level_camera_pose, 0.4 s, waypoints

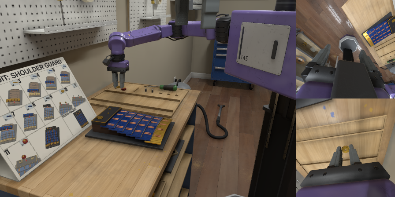R -142 364 1122, 0 100 0, -95 0 32, 25. L 95 28 522, 0 100 0, -36 0 93, 94. Base. Camera 462, 0 36 93, 100 -1 0
R465591530500600500405500532025 L524507381500600500464500593094 B500500500

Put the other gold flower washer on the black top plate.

R461591490500600500405500530021
